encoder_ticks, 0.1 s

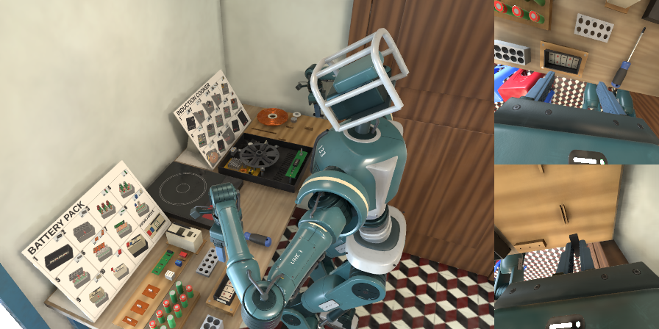R joints 72 94 -83 85 -90 90 -13, 299 -608 892, -18 0 -98, 7 -100 -1, 13. L joints 61 81 -52 134 -87 99 52, 312 312 970, 0 -1 -100, 1 -100 1, 80. Torso joints 372. Base. Camera -57 912 1856, 34 -69 -64, -91 -41 -4
2868,3117,1107,3012,1029,3071,1900,13,2741,2968,1455,3568,1062,3179,2639,80,372,0,0,2048

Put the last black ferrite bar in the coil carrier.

2862,3097,1123,3099,1029,3074,1960,0,2741,2968,1455,3568,1062,3178,2639,80,372,0,0,2048
